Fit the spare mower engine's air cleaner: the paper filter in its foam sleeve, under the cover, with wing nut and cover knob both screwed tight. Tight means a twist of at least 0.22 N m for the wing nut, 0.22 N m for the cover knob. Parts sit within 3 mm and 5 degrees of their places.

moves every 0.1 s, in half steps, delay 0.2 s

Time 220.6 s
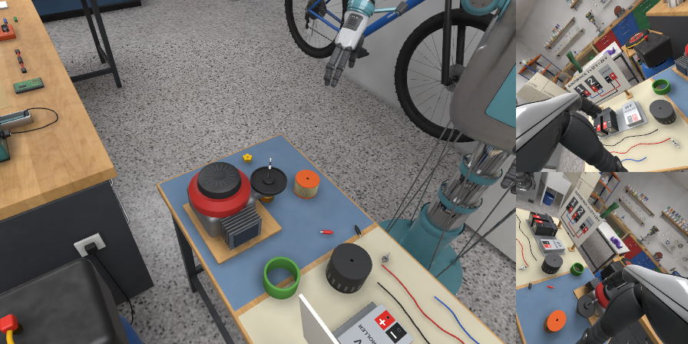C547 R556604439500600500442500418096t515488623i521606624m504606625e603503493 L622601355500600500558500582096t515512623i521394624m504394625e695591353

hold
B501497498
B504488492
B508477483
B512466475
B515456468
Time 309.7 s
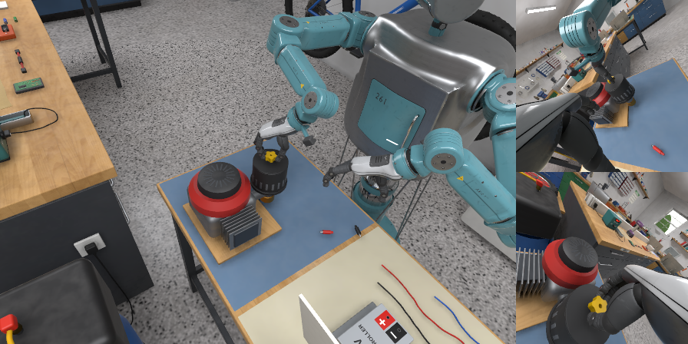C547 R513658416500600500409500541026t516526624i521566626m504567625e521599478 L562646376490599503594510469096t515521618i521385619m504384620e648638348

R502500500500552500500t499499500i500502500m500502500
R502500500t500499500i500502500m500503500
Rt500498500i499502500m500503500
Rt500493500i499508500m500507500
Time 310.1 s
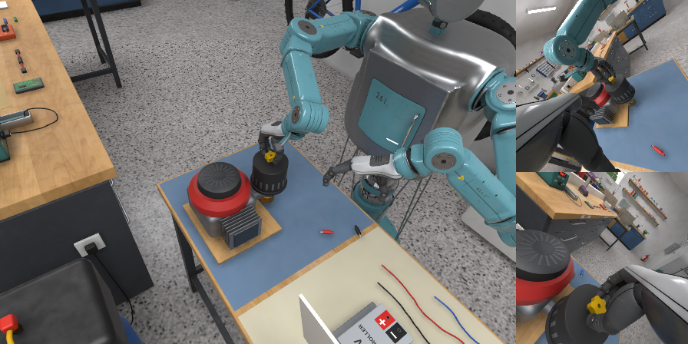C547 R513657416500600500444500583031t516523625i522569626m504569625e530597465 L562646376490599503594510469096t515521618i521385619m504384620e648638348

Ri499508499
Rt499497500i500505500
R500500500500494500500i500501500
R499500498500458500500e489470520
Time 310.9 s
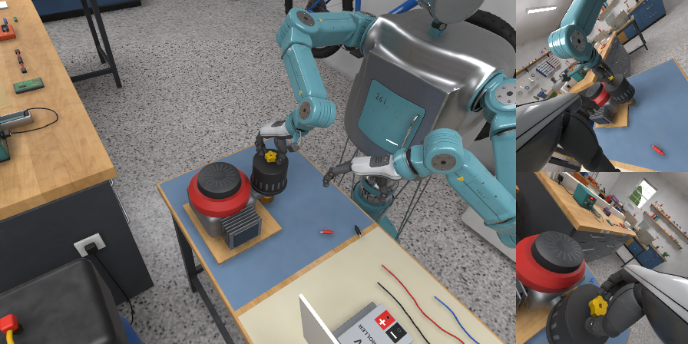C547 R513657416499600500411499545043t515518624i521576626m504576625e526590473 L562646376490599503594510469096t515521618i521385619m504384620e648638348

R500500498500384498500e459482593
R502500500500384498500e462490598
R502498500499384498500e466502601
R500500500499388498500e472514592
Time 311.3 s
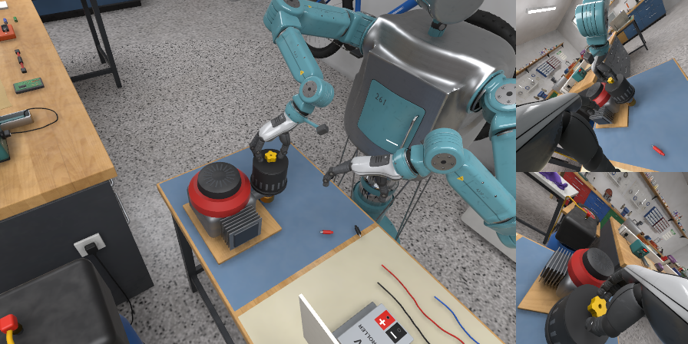C547 R513658416499600501403500474043t515518624i521576626m504576625e519587487 L562646376490599503594510469096t515521618i521385619m504384620e647639348

R500502502500392498500e481514578 Le502500499
R500502502500402498500e486514556
R498500500499416498500e491514537
R498498500499424498500
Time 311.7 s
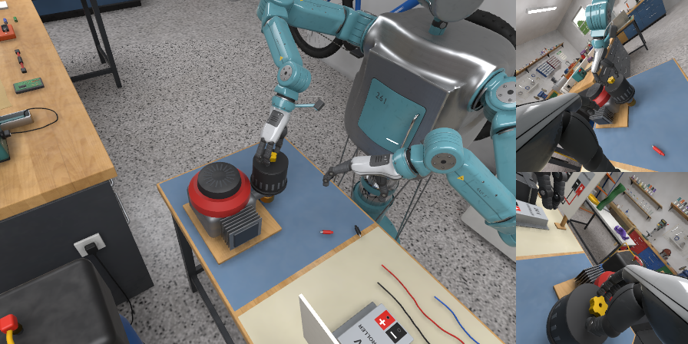C547 R514658416499600501451501413043t515518624i521576626m504576625e514588505 L562646376490599503594510469096t515521618i521385619m504384620e648638348

R496500499498426500500
R499498498498424500500e489568504
R500500500500424500500e490586489
R500502500500416500500t500506500i500493500m501494500e497592468
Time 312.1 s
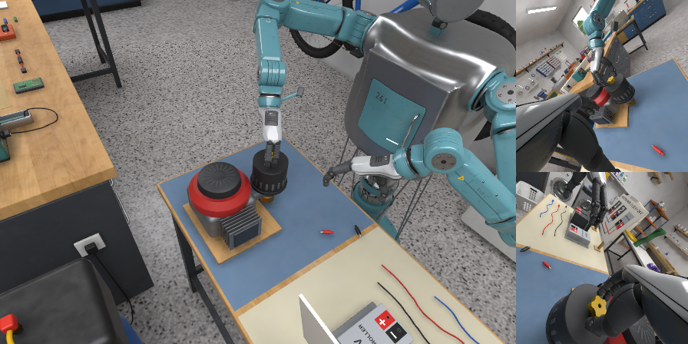C547 R514657416500600500511500401043t515518624i521576626m504576625e511597510 L562646376490599503594510469096t515521618i521385619m504384620e648638348

R500502502500402500500t500512500i500488500m501488500e506572440
R500502502500432500500t500512500i500486500m500488500
R500502500500512500500t500511500i500493500m500489500
R500502500501576502500t500504498i500497498m500501499
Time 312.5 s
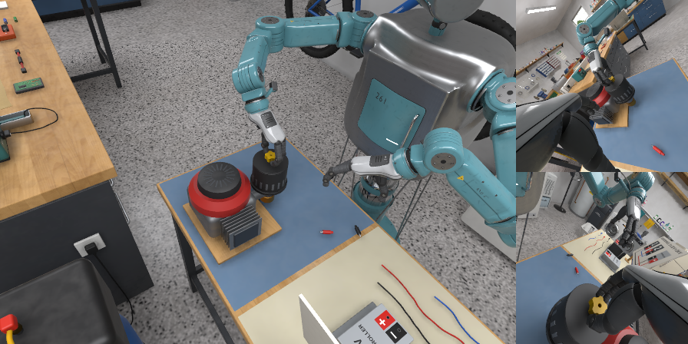C547 R514658416501600500563499423028t515525625i521567626m504567626e512611502 L562646376490599503594510469096t515521618i521385619m504384620e648638348

R500502502500594502500t501510496i500495497m500500498
R500502500500588500500t502514495i499491496m500498497e497458538
R500500498498586500500t502513497i499491498m500496498e500452518
R500500498500584500500i499491498m500495499e502454500
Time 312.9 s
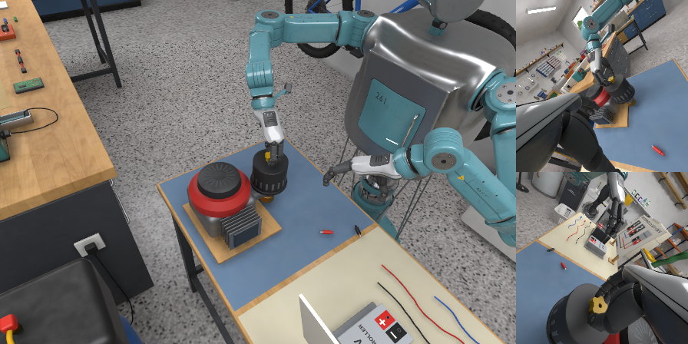C547 R514658416500600501512501401027t514526624i522567625m504568625e511605511 L562646376490599503594510469096t515521618i521385619m504384620e648638348

R498500500500584500500e503468486
R499500498500590500500e506480468
R499500498498600501500e508488449
R499500498498608501500e513490427
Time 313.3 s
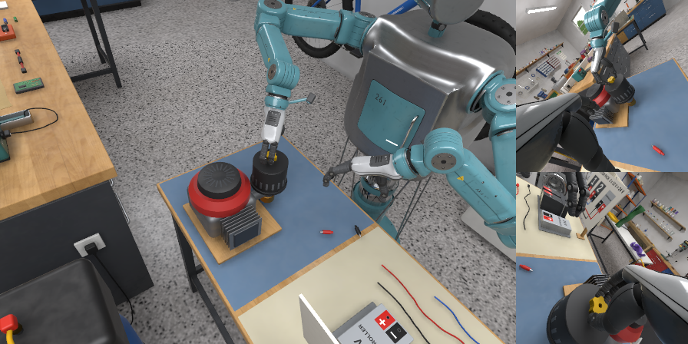C547 R514658416500600501460501408027t515526624i521567625m504567625e511599510 L562646376490599503594510469096t515521618i521385619m504384620e648638347

R497500497500614500500e520496410
R497500497500616500500e528498402
R498500500500618502500e536504400
R498498500500618502500e542512403
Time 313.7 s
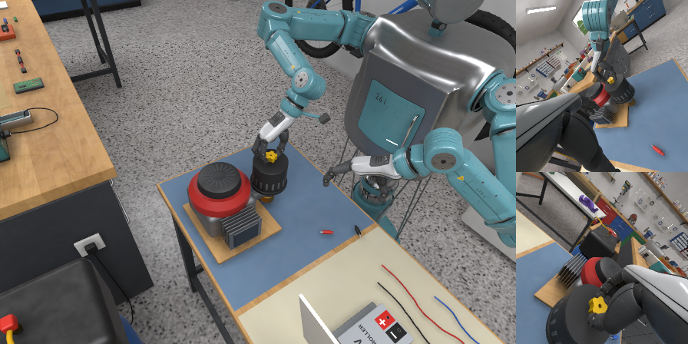C547 R513658416500600500408500462027t514525624i521566625m504567625e513597497 L562646376490599503594510469096t515521618i521385619m504384620e648638347

R500500500502618500500e549502407
R500502500502618499500t501507498i500496499m500499499e558480411
R500498500500618500500t501500500i500499500m500499500e563478418
R500498500500568502500t500499500i500501500m500501500e540484454
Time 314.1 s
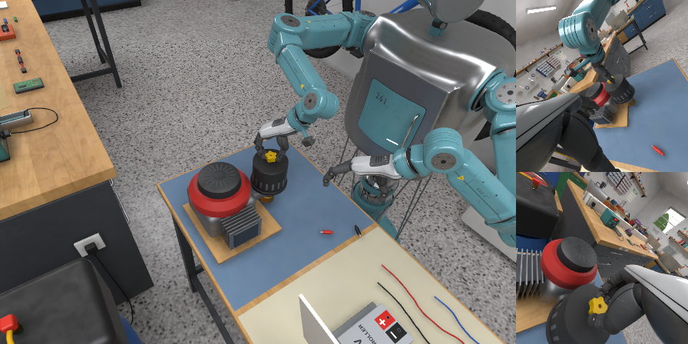C547 R513658416500600501415500553027t514525624i521566625m504567625e524597473 L562646376490599503594510469096t515521618i521385619m504384620e648638348

R500500500500478500500t501498500i500502500m500501500e498476510
R500500500500410500500t501498500i500502500m500502500e467466554
R500500500500384500500t500497500i500503500m500503500e452472579
R502500500500382500500t500494500i500507500m500507500e453480585
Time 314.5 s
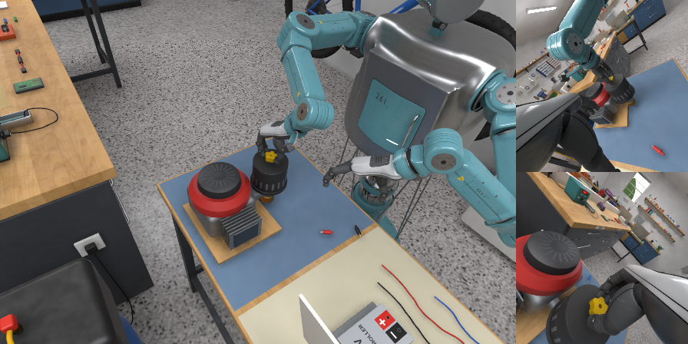C547 R513658416500600500421500562031t514523624i521568625m503568625e528594468 L562646376490599503594510469096t515521618i521385619m504384620e648638348

R502502500500382498500t500494500e455486592
R502500499500382498500t501497500e460490597
R502500500500382498500t501500500m501501500e464500600
R501500502498386500500e470508598
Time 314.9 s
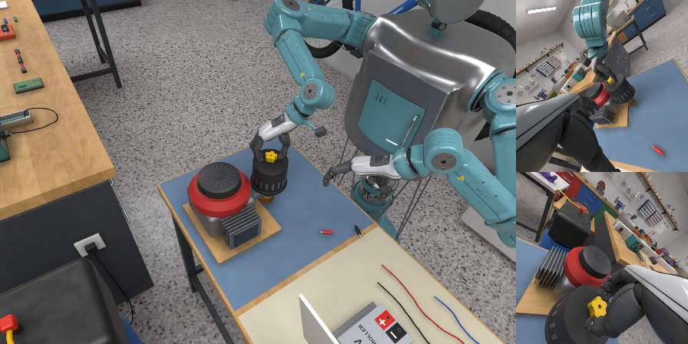C547 R513658416500600501402500482043t514517624i522575626m503575625e519589485 L562646376490599503594510469096t515521618i521385619m504384620e648638347

R500500502498390500500e478512585
R500500502500396498500t500501500e486512567
R500500500500410498500
R498498500499420498500
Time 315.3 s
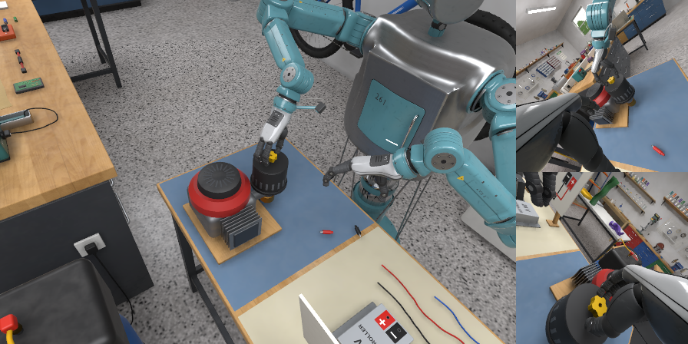C547 R514658416499600501452501412043t515518624i521575626m504575625e513590507 L562646376490599503594510469096t515521618i521385619m504384620e648638348

R498500501499424498500
R496498499498424500500e490554506
R496500499500422500500e492578492
R498500500500418500500t500504500i500496500m500496500e496590474
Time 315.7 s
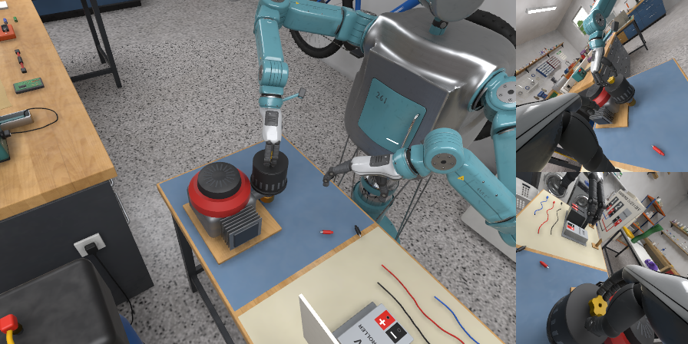C547 R514658416500600501506501400042t515518624i521575626m504575625e511597511 L562646376490599503594510469096t515521618i521385619m504384620e648638348

R500500502500406500500t500510500i500490500m500490500e504578448
R500504502500414500500t500512500i500487500m500488500e510548441
R500502500498482500500t500511500i500488500m500488500e503510488
R502502500500558500500t500500499i499497499m500499499e494484544
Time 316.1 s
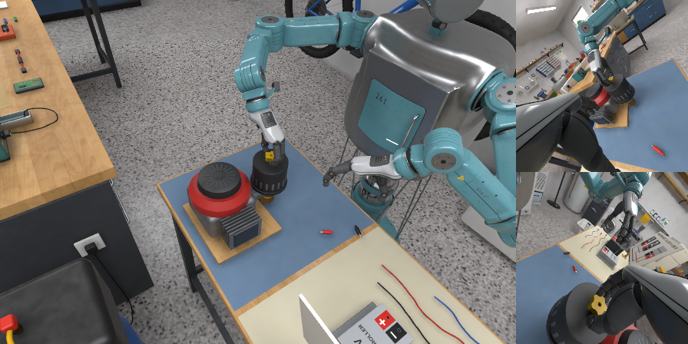C547 R513658416500600500557500418031t515524624i522570626m504569626e511610505 L562646376490599503594510469096t515521618i521385619m504384620e648638348

R499502504501592502500t500507498i499496498m500501499e489470561
R500502502500594500500t502512496i499493497m500499498e493464546
R500502500498590500500t503514497i499490497m500495498
R500500500498588501500e502476511
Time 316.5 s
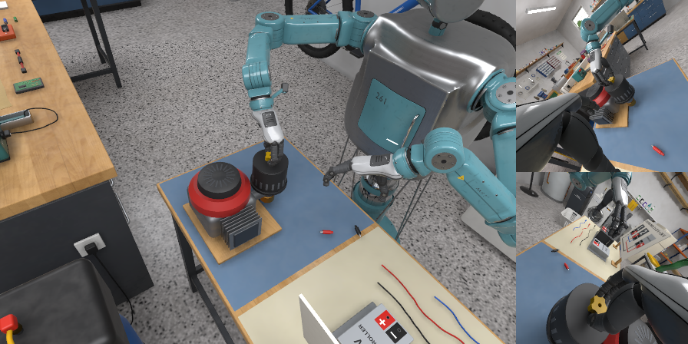C547 R514658416500600501517501402027t514526624i521568626m504567626e510607510 L562646376490599503594510469096t515521618i521385619m504384620e648639347

R500500500500586502500
R500500498500592500500i500489498
R500500498500602500500
R499500498498610501500
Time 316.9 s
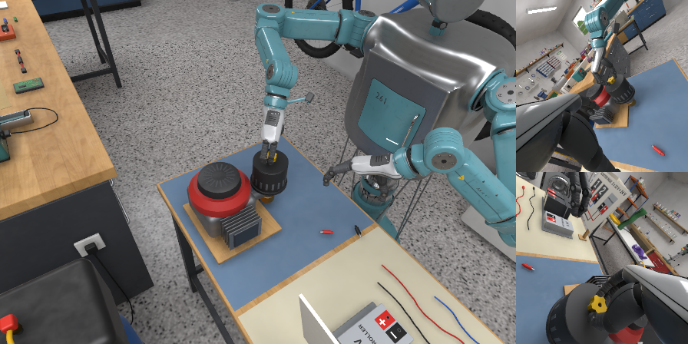C547 R514658416500600501456501410026t515526624i521568626m504566625e511603510 L562646376490599503594510469096t515521618i521385619m504384620e648638348

R499500498500614502500e517492412
R499500498500616500500e526494399
R500500498500618500500e535500395
R500502498500618500500e543492397
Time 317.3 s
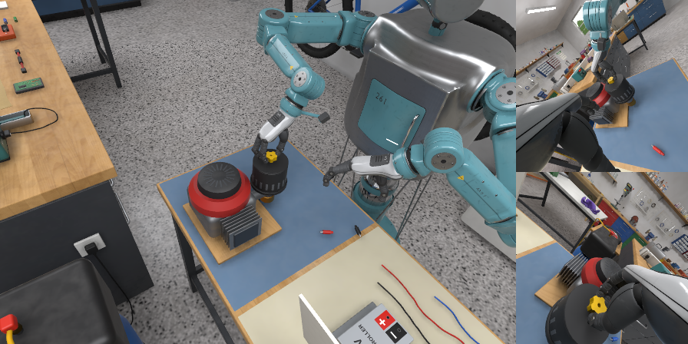C547 R513658416500600500405500470026t514525625i522566626m504565625e514602493 L562646376490599503594510469096t515521618i521385619m504384620e648638348

R500502498502618500500i499492497e552472402
R500502500502618500500t502508499i499496499m500498500e562458406
R498500500502618500500t500501500i500499500m500499500e566464415
R498500500500596502500t500499500i500501500m500501500e552488436
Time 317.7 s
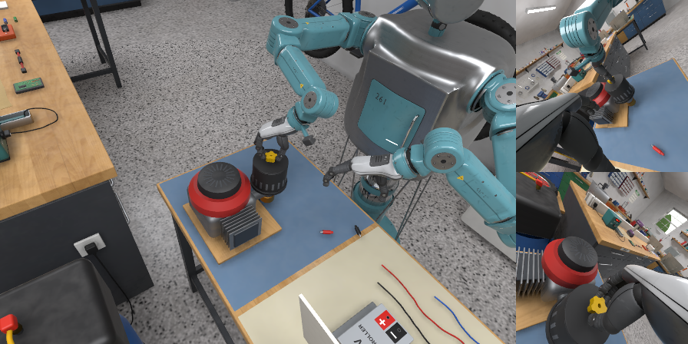C547 R513658416500600500414500551026t514525625i522567626m504566625e524598474 L562646376490599503594510469096t515521618i521385619m504384620e648638348

R500500500500552500500t501499500i500501500m500502500
R500500500t502498500i500502500m500502500
R500500500500502500500t502498500i500503500m500503500
Rt502493500i500509500m500508500
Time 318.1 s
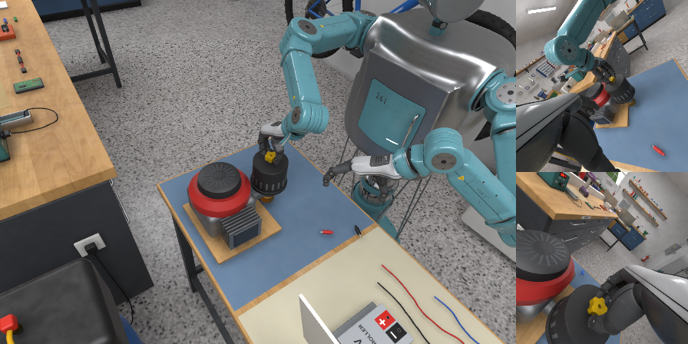C547 R513658416500600500444500583030t512523625i522568626m504567625e530596466 L562646376490599503594510469096t515521618i521385619m504384620e648638348

Ri500507500
Rt501497500
Rt501501500
R500500498500490500500i499500500
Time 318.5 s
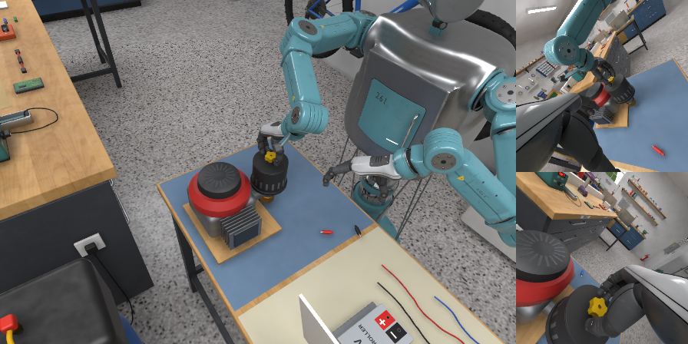C547 R513658416499600500444499583044t515516625i522576626m504575625e530597465 L562646376490599503594510469096t515521618i521385619m504384620e648638348

R500502498500450500500
R500502500500408498500
R501500502500388498500e458458570
R502498500500384500500
